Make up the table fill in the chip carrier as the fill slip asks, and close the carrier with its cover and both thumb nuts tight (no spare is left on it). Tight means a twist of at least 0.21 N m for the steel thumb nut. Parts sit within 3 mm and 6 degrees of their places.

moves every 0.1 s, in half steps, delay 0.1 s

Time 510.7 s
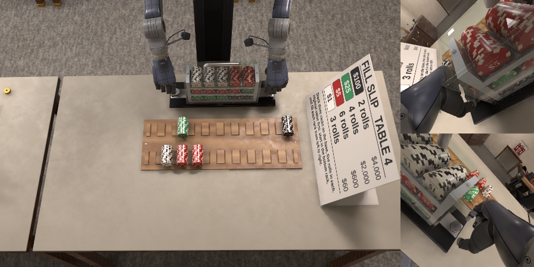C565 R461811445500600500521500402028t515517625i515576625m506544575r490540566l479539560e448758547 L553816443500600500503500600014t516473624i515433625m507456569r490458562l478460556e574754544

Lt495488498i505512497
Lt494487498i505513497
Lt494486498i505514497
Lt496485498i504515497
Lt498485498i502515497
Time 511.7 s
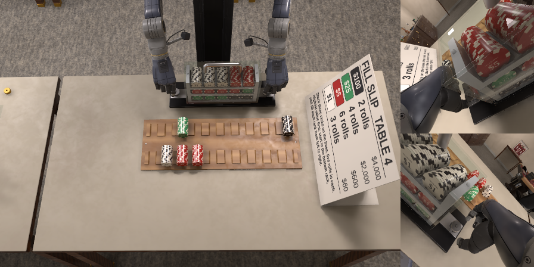C565 R461811445500600500521500402028t515517625i515576625m506544575r490540566l479539560e448758547 L553816443500600500502500600006t498468624i532439625m506456569r490458562l478460556e574754544

Lt512509500i489492500
Lt518508500i484493500
Lt515504500i486497500
Lt509497499i493503499
Lt503491498i498509498
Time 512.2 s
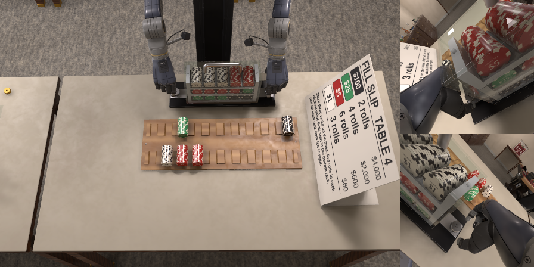C565 R461811445500600500521500402028t515517625i515576625m506544575r490540566l479539560e448758547 L553816443500600500502500600019t516477624i516430625m506456569r490458562l478460556e574754544

Lt501487498i501513498
Lt498489498
Lt497490498i502512498
Lt496489498i503512497
Lt495489498i505512497
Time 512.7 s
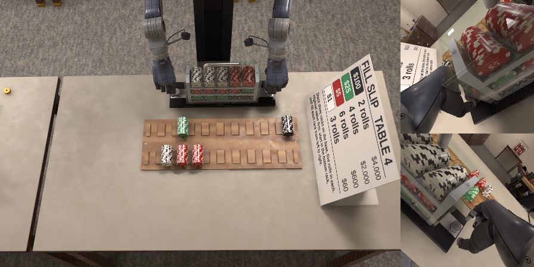C565 R461811445500600500521500402028t515517625i515576625m506544575r490540566l479539560e448758547 L553816443500600500503500600014t515473624i515433626m507456569r490458562l478460556e574754544

Lt494487498i506513497
Lt494486497i506513496
Lt496485497i505514496
Lt498485498i503515497
Li500514497
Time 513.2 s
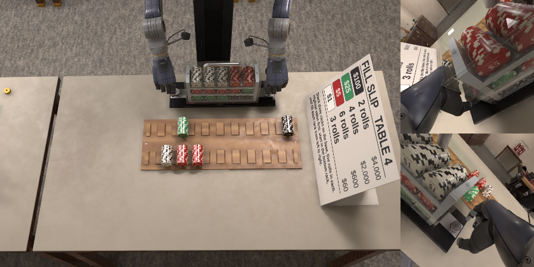C565 R461811445500600500521500402028t515517625i515576625m506544575r490540566l479539560e448758547 L553816443500600500502500600007t504469624i528437625m506456569r490458562l478460556e574754544

Lt496497500i502503500
Lt495501500i503500499
Lt496502500i504498499
Lt501505500i500496499
Lt509508500i492493500
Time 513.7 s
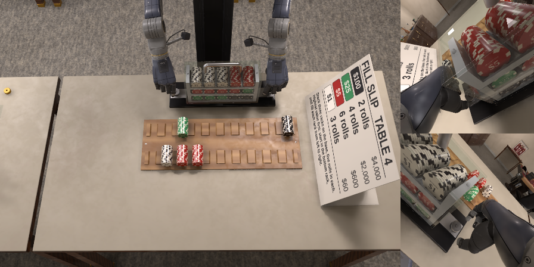C565 R461811445500600500521500402028t515517625i515576625m506544575r490540566l479539560e448758547 L553816443500600500502500600008t498469624i533437625m506456569r490458562l478460556e574754544

Lt516509500i485492500
Lt517506500i484494501
Lt511500499i490500500
Lt505493499i496507499
Lt501488498i500513498
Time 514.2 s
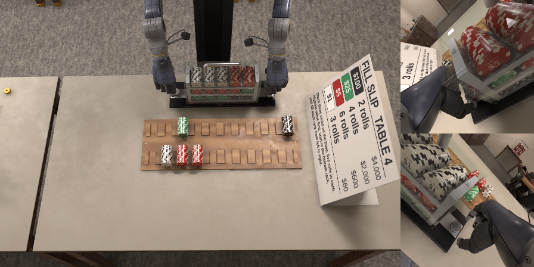C565 R461811445500600500521500402028t515517625i515576625m506544575r490540566l479539560e448758547 L553816443500600500502500600016t517475624i515431625m506456569r490458562l478460556e574754544

Lt498489498i502513497
hold
Lt497490498i503511497
Lt496489498i504512497
Lt495488498i505512497
Lt494487498i505513497
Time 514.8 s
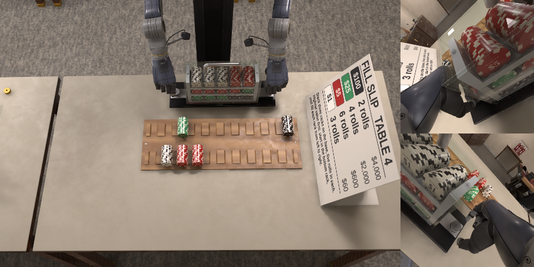C565 R461811445500600500521500402028t515517625i515576625m506544575r490540566l479539560e448758547 L553816443500600500502500600013t513473624i518434625m506456569r490458562l478460556e574754544

Lt495486498i505514497
Lt496485498i503515497
Lt499485498i502515497
Lt496496499i503505499
Lt496499500i503501499
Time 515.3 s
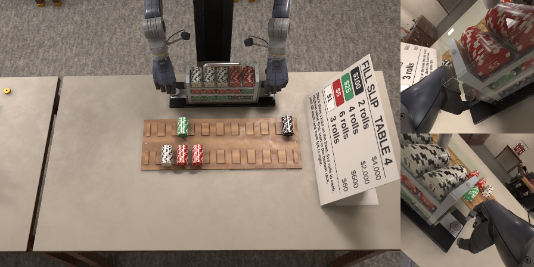C565 R461811445500600500521500402028t515517625i515576625m506544575r490540566l479539560e448758547 L553816443500600500502500600005t502467624i530439626m506456569r490458562l478460556e574754544

Lt495502500i503499499
Lt498503500i501497500
Lt505507500i495494500
L500500500t513509500i487492500
Lt517507500i483493500
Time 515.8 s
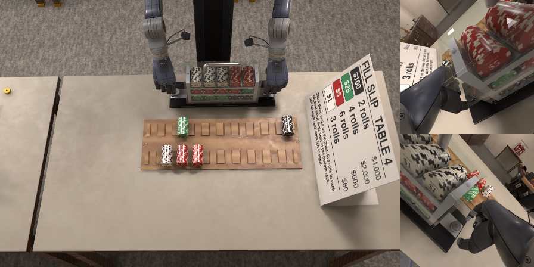C565 R461811445500600500521500402028t515517625i515576625m506544575r490540566l479539560e448758547 L553816443500600500502500600012t501472624i529435625m506456569r490458562l478460556e574754544

Lt514503500i488498500
Lt508496499i494504499
Lt503490498i500511498
Lt501487498i501513498
Lt498489498
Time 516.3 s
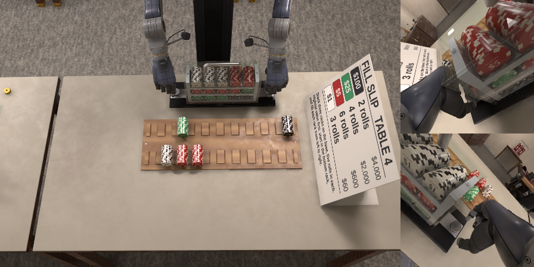C565 R461811445500600500521500402028t515517625i515576625m506544575r490540566l479539560e448758547 L553816443500600500502500600014t517473624i515433625m507456569r490458562l478460556e574754544

Lt497490498i502511498
Lt496489498i504511497
Lt495489498i505512497
Lt495487498i506513497
Lt495486498i505513497
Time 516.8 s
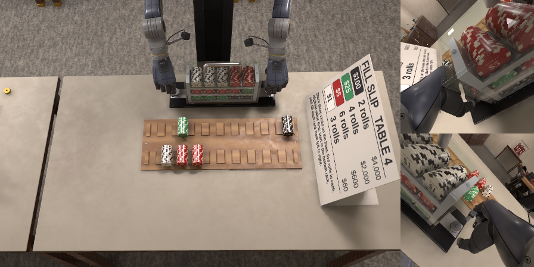C565 R461811445500600500521500402028t515517625i515576625m506544575r490540566l479539560e448758547 L553816443500600500502500600013t511473624i521434626m506456569r490458562l478460556e574754544

Lt496485498i504514497
Lt498485498i502514497
Lt500486498i500514496
Lt496497499i503503499
Lt495501499i504500499
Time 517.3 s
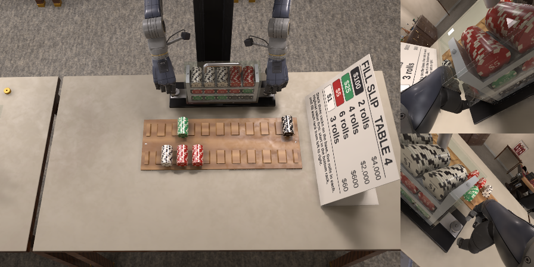C565 R461811445500600500521500402028t515517625i515576625m506544575r490540566l479539560e448758547 L553816443500600500502500600005t501467624i530439625m506456569r490458562l478460556e574754544

Lt496502500i503498500
Lt502506500i498495500
Lt510508500i490492500
Lt516508500i484492500
Lt516506500i485495500
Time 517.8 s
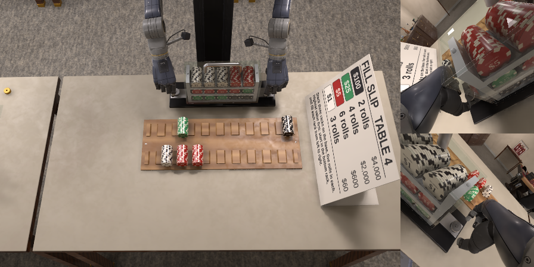C565 R461811445500600500521500402028t515517625i515576625m506544575r490540566l479539560e448758547 L553816443500600500502500600016t507475624i524431625m506456569r490458562l478460556e574754544

Lt510499500i491502500
Lt504492499i497509499
Lt501487498i501513498
Lt498489498i502512498
Lt497490498i502511497
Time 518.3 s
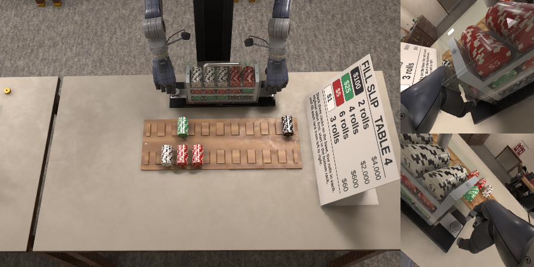C565 R461811445500600500521500402028t515517625i515576625m506544575r490540566l479539560e448758547 L553816443500600500502500600013t517473624i515434625m507456569r490458562l478460556e574754544

Lt496490498i503511497
Lt495489498i504512497
Lt495488498i506512497
Lt495487498i506513497
Lt496486498i505514497
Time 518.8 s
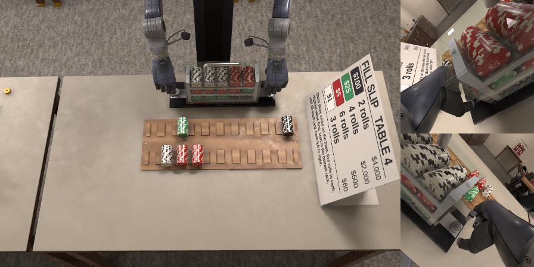C565 R461811445500600500521500402028t515517625i515576625m506544575r490540566l479539560e448758547 L553816443500600500502500600011t509472624i523435626m506456569r490458562l478460556e574754544

Lt497485498i502514497
Li500514496
Lt496497499i503504499
Lt495500499i504501499
Lt495502500i504499500
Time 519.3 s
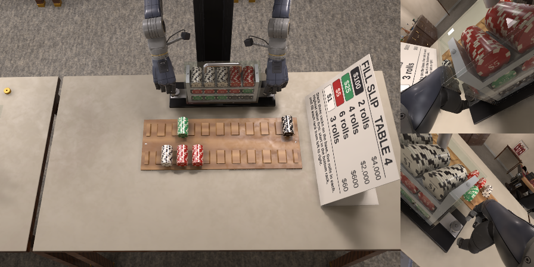C565 R461811445500600500521500402028t515517625i515576625m506544575r490540566l479539560e448758547 L553816443500600500502500600005t500468624i531439625m506456569r490458562l478460556e574754544

Lt499504500i500497499
Lt506507500i493493500
Lt515508500i486492500
Lt518507500i484494500
Lt513502500i489499500
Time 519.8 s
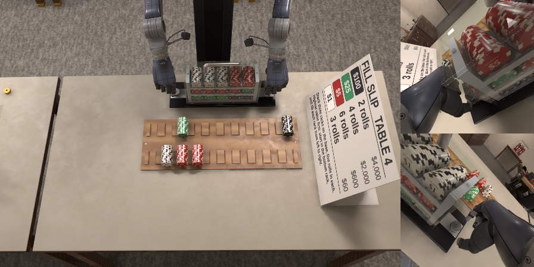C565 R461811445500600500521500402028t515517625i515576625m506544575r490540566l479539560e448758547 L553816443500600500502500600018t511476624i520431625m506456569r490458562l478460556e574754544

Lt506495499i495505499
Lt502489498i500511498
Lt500487498i501513498
Lt498490498
Lt497490498i503511498
Lt495489498i504511497
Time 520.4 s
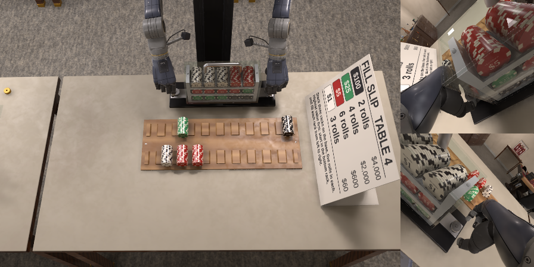C565 R461811445500600500521500402028t515517625i515576625m506544575r490540566l479539560e448758547 L553816443500600500502500600013t516473624i515434625m507456569r490458562l478460556e574754544

Lt495488498i506512497
Lt495487498i506513497
Lt495486498i505513497
Lt496485498i503514497
Li501514496
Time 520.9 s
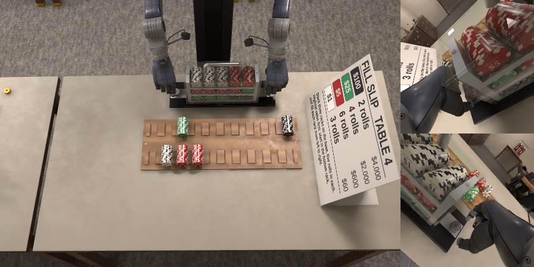C565 R461811445500600500521500402028t515517625i515576625m506544575r490540566l479539560e448758547 L553816443500600500502500600010t506470624i525436626m506456569r490458562l478460556e574754544

L500502500t500486498
Lt496499500i503502500
Lt495502500i504499500
Lt497503500i503497500
Lt503507500i497494500
